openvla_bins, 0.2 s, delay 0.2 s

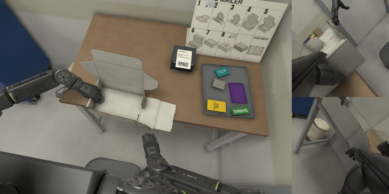R 10 248 820, -1 42 91, -22 -89 40, 81, tips 13 -31 89, 18 110 90, 3 111 91, -10 111 88, -26 104 71. L -261 14 906, 1 41 91, -96 -26 12, 6, tips 14 -41 104, 18 -59 104, 4 -61 104, -10 -59 102, -23 -61 92. Base. Camera 1652, 1 -42 -91

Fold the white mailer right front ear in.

137 112 134 128 117 103 255 128 128 128 128 128 128 128 128 128 128 128 128 128 128 128 128 128 128 128 128 128 0 128 128 128 128 128 128 128 128 128 128 128 128 128 128 128 128 128 128
